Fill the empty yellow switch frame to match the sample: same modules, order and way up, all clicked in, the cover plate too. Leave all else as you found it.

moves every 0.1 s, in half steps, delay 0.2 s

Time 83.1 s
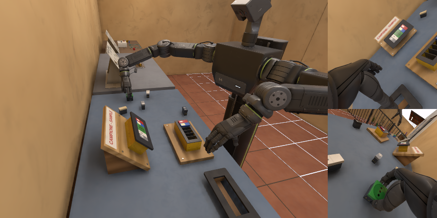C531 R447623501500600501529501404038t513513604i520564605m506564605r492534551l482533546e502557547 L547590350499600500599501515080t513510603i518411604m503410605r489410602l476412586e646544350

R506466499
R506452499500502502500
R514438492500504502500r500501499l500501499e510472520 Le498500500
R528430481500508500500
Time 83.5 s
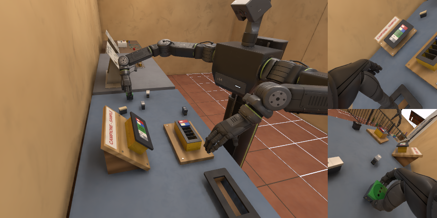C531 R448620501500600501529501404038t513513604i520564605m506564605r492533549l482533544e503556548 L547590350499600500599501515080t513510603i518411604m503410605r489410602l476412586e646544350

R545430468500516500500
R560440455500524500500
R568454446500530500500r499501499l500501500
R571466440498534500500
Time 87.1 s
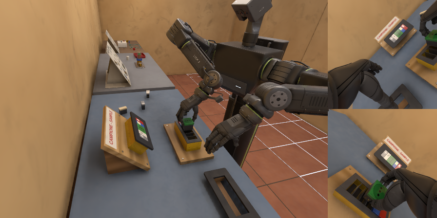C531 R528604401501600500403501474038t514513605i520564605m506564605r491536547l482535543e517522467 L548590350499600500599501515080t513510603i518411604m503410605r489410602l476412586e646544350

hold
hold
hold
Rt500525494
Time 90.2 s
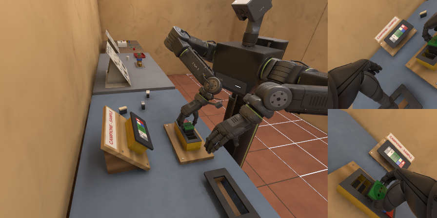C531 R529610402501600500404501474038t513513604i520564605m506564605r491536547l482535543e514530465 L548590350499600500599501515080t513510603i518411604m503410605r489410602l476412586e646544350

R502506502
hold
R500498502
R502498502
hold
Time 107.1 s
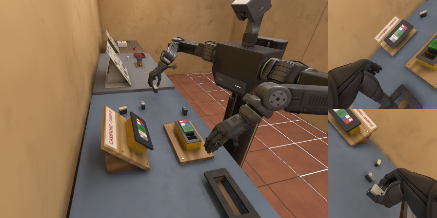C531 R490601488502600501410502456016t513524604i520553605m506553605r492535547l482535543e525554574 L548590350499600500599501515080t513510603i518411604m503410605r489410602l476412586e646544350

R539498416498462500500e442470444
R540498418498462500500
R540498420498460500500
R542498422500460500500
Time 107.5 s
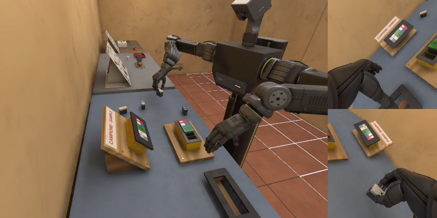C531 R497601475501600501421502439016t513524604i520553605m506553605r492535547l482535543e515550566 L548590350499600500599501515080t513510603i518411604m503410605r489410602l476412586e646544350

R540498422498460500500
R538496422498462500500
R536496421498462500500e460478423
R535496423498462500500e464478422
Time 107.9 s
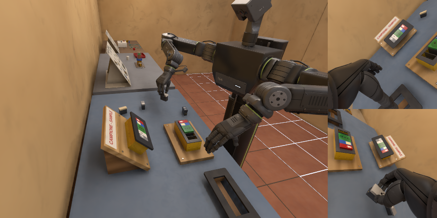C531 R504600460501600502440502420016t513524604i520553605m506553605r492536547l482535543e506546554 L548590350499600500599501515080t513510603i518411604m503410605r489410602l476412586e646544350

R535498423498462500500e468478423
R533498425498460500500
R531498423498460500500
R532498421498462500500
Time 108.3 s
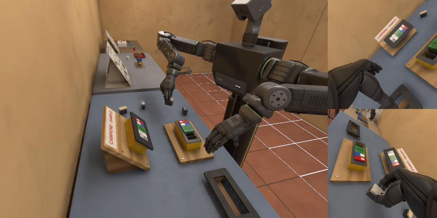C531 R511600447501600502459502409016t513524604i520553605m506553605r492536547l482535543e500542541 L548590350499600500599501515080t513510603i518411604m503410605r489410602l476412586e646544350

R532498417498462500500
R533500415498462500500
R533498413498462500500e490488406
R533496413498464500500
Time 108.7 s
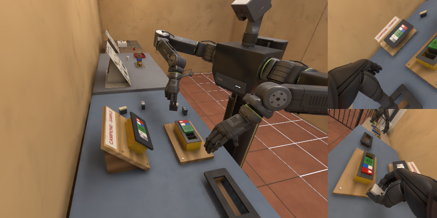C531 R517600434501600502481502402016t513524604i520553605m506553605r492536547l482535543e496540527 L548590350499600500599501515080t513510603i518411604m503410605r489410602l476412586e646544350

R532496410498466500500
R530496410498468502500
R532496410498470502500
R534496411498474500500
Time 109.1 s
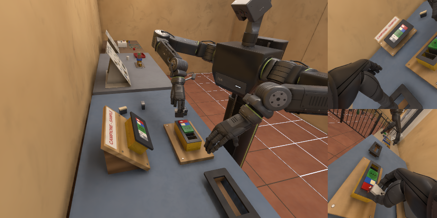C531 R523600419501600503503503400016t513524604i520553605m506553605r492536547l482535543e495538510 L548590350499600500599501515080t513510603i518411604m503410605r489410602l476412586e646544350

R534500419498478500500e515510413
R530506428498482500500e517510422
R523514443498488502500
R516518458498492500500
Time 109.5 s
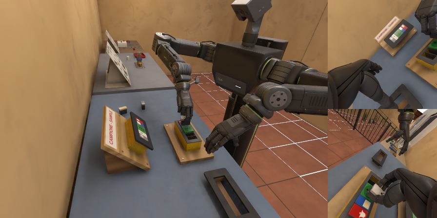C531 R529600403500600503520503402016t513524604i520553605m506553605r492536547l482535543e497540494 L548590350499600500599501515080t513510603i518411604m503410605r489410602l476412586e646544350

R509522477
R504522491
R502514500
R502506502498500502500
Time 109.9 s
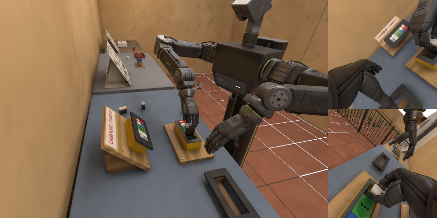C531 R532603395501600503526502404016t513524604i520553605m506553605r492536547l482535543e500542485 L548590350499600500599501515080t513510603i518411604m503410605r489410602l476412586e646544350

hold
hold
hold
hold
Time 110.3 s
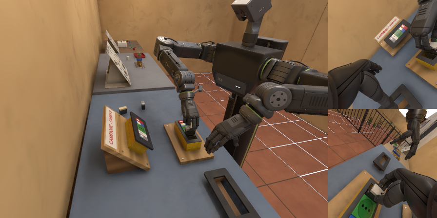C531 R532605394500600502526502404016t513524604i520553605m506553605r492536547l482535543e500543485 L548590350499600500599501515080t513510603i518411604m503410605r489410602l476412586e646544350

hold
R499498504
R499498506
hold
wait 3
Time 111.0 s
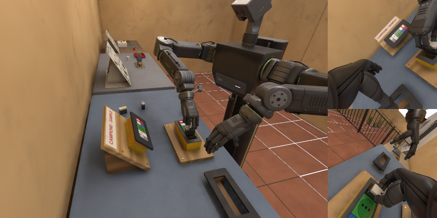C531 R532605395500600502526502404016t513524604i520553605m506553605r492536547l482535543e499543485 L548590350499600500599501515080t513510603i518411604m503410605r489410602l476412586e646544350

R506500503502500502500
R507502503503498505500
R509502504t502520493i498490496m499488494
hold
R504502503500500502500
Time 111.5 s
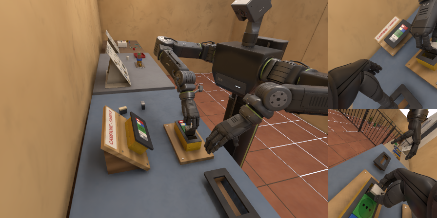C531 R533605395498600503527503404016t513524604i520553605m506553605r492536547l482535543e500543485 L548590350499600500599501515080t513510603i518411604m503410605r489410602l476412586e646544350

R502502502
R502504502
R502504502
R500506502
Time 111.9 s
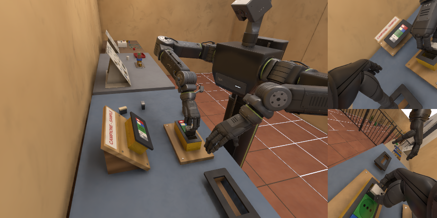C531 R533606395497600503527504404016t514524605i519553605m505552604r492536547l482535543e500543484 L548590350499600500599501515080t513510603i518411604m503410605r489410602l476412586e646544350

R500506502
R499506504
R499506504
R499508504
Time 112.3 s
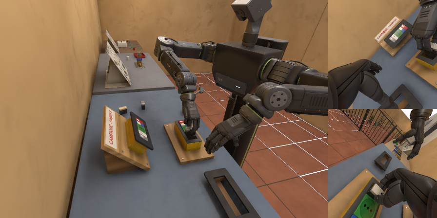C531 R533607395497600503527503404016t514524605i519553605m505552604r492536547l482535543e500543484 L548590350499600500599501515080t513510603i518411604m503410605r489410602l476412586e646544350

R499510504
R501510504
R501508504
R501508504
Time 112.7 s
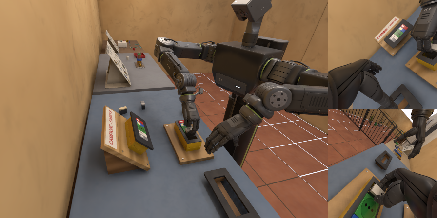C531 R533608395497600503527503404016t513524605i519553605m505552604r492536547l482535543e500544484 L548590350499600500599501515080t513510603i518411604m503410605r489410602l476412586e646544350

R499510504t501520493i499491497m500490496
R500510502
R500498502
hold
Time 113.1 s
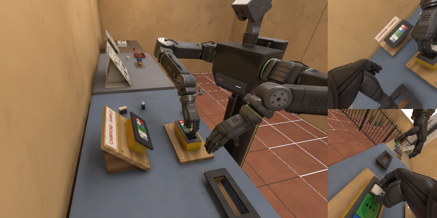C531 R533609395497600503527503404016t513524605i520553605m506552604r492536547l482535543e500545484 L548590350499600500599501515080t513510603i518411604m503410605r489410602l476412586e646544350

R501492504
hold
hold
hold
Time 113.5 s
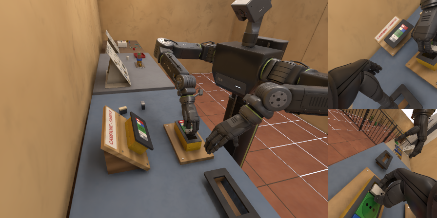C531 R533609395497600503527504404016t513524605i520553605m506552605r492536547l482535543e500545484 L548590350499600500599501515080t513510603i518411604m503410605r489410602l476412586e646544350

R499498504
R499500504498500498500
R501504504t501519494i499492498
R501506504
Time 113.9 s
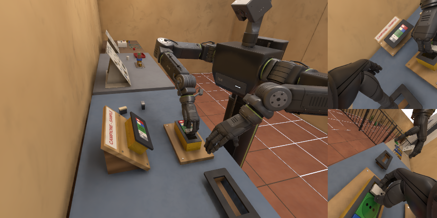C531 R533609395497600503527503404016t513524605i520553605m506553605r492536547l482535543e500545484 L548590350499600500599501515080t513510603i518411604m503410605r489410602l476412586e646544350

R502506502t501518494
R502506502t501514496i499494498m499492497
Rt500505499i500498499m500497499
R500500502t500499500i500501500m500501500
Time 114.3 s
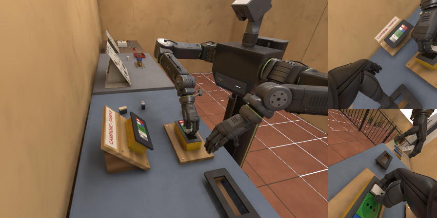C531 R533610395498600502527502404016t513524605i520553605m506552605r492536547l482535543e500546484 L548590350499600500599501515080t513510603i518411604m503410605r489410602l476412586e646544350

R500492502500500498500t500499500i500502500
R500486502498500498500t500499500i500502500m500502500
R499480504t500498500i500503500m500503500
R501480504t500496499i500505500m500505500r500500501l500500501
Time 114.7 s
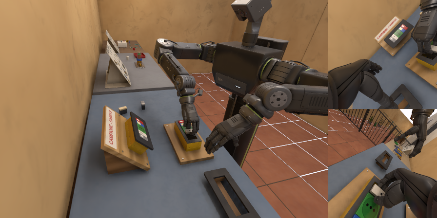C531 R533609395499600502527503404020t513521605i520554605m506554605r492536547l482535543e500546484 L548590350499600500599501515080t513510603i518411604m503410605r489410602l476412586e646544350

R501484504m500505500r500499504l500499503
R502492502t500498499m499504500r500499503
Rt499500500r500499505l500499505
Rt500503500i500499500m499499500r500499505l501499505
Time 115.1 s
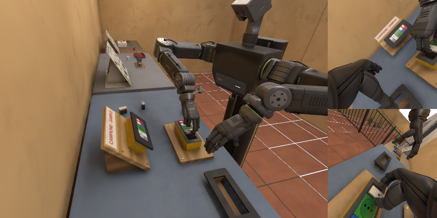C531 R533607395499600502527502404028t513518604i520559605m506559605r492535550l482534545e499545485 L548590350499600500599501515080t513510603i518411604m503410605r489410602l476412586e646544350

Rt500505500m500498500l501499503
R500498502t500501500m500499500
Rt500504500i500498500m500499500
Rt501509498i499496499m500496499r500500498l500500498
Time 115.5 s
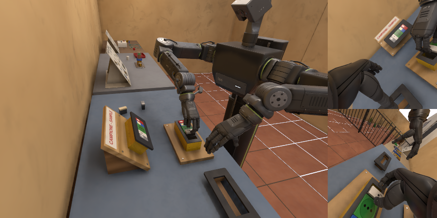C531 R533607395500600502527502404025t513521604i520559605m505559605r492534555l482533550e499545485 L548590350499600500599501515080t513510603i518411604m503410605r489410602l476412586e646544350

R502498502t500503500i500497500m500496500r500500501l500500501
Rt500502501i500497501m500496501r500500501l500500501
Rt499500501m500497501
Ri500496500m500496500
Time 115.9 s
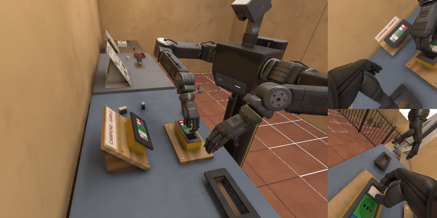C531 R533607395500600502527502404017t513526603i520555605m505555604r492533555l482532549e499545485 L548590350499600500599501515080t513510603i518411604m503410605r489410602l476412586e646544350

Rt500504500i500494500m500495500
Rt500504500i500494500m500495500
Rt500504500i500495500m500495500
Rt500504500i500494500m500495500
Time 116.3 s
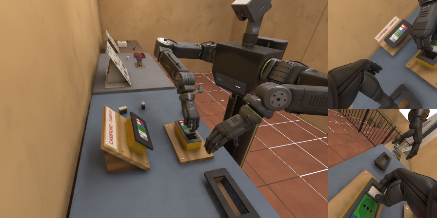C531 R533606395500600502527502404012t513527604i520552605m505551605r492534556l482532550e499545485 L548590350499600500599501515080t513510603i518411604m503410605r489410602l476412586e646544350

Rt500504500i500494500m500495500
Rt500504500i500495500m500495500
Rt500504500i500496499
Rt500504500
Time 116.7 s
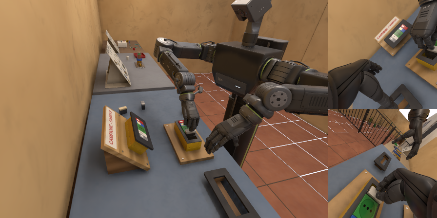C531 R533606395500600502527502404000t513532604i520544606m505545605r492534556l482532550e499545485 L548590350499600500599501515080t513510603i518411604m503410605r489410602l476412586e646544350

Rt500505498i499496498m500497498r500500499l500500499
Rt501512496i498494498m499494497r500500498l500500498
Rt501511495m499494497r500500497l501500498
Rt500503499i499498499m500498499l501501498
Rr500500498l501500498
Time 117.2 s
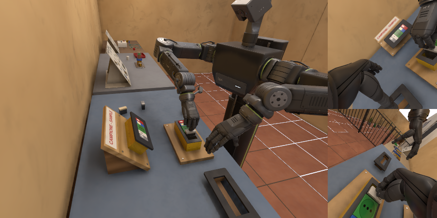C531 R533606395500600502527502404000t513535604i520541605m505542605r492534555l482533549e499545485 L548590350499600500599501515080t513510603i518411604m503410605r489410602l476412586e646544350

Rr500500498l500500498
R499500504r500501498l500500498
R499502506l500501499
R499506506
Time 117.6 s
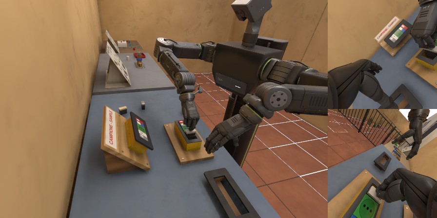C531 R533606395500600502527502404000t512534604i519540605m505541605r492533552l482533547e499545485 L548590350499600500599501515080t513510603i518411604m503410605r489410602l476412586e646544350

R499508506
R501508504
R501508504
R501510504t501506498m499497499
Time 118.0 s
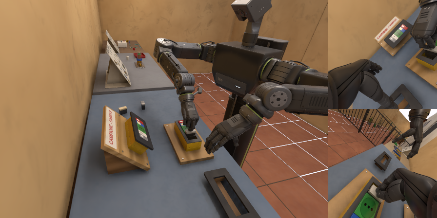C531 R533608395500600502527502404000t512534604i519540605m505541605r492534551l482534546e499545485 L548590350499600500599501515080t513510603i518411604m503410605r489410602l476412586e646544350

R501512504t501513495i499496498m499494497
R502514502t502517492i499494497m499492496r500501498l500501499
R502516502l500500498
R500516502t502515493i499496498l500500498
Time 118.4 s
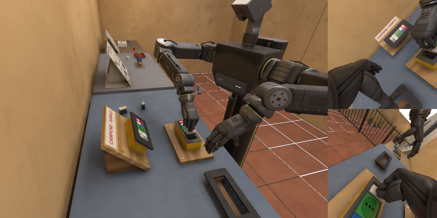C531 R533608395500600501527502404000t512535604i519539604m505540605r492534551l482534546e499546485 L548590350499600500599501515080t513510603i518411604m503410605r489410602l476412586e646544350

R500518500i498497498r499501498l500500498
R498516500
R498514500l500501499
R500514500t502516493i498496498
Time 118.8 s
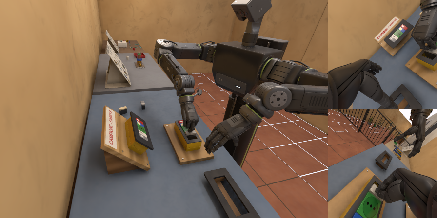C531 R533610395500600502527502404000t512536603i520538604m505540604r492536548l482534544e499547485 L548590350499600500599501515080t513510603i518411604m503410605r489410602l476412586e646544350

Rt503516494r500500499
R500514502
R500514502
hold
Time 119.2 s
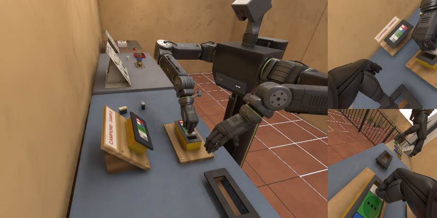C531 R533611395500600502527502404000t512535604i519538604m505539604r491536547l482535543e499548485 L548590350499600500599501515080t513510603i518411604m503410605r489410602l476412586e646544350

R500516502t502515494m499494497
Ri498496498
Ri499497498m500495497
Rt502515493i499496498m501495497
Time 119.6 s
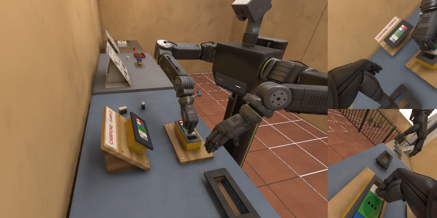C531 R533611395499600501527501404000t512536604i519538604m504539604r491536547l482535543e499548485 L548590350499600500599501515080t513510603i518411604m503410605r489410602l476412586e646544350

hold
Rt502513495i499497499m500495497
R500514500t503515494i497496498m500494496
R500506502
R499494504i498495498 L500500498
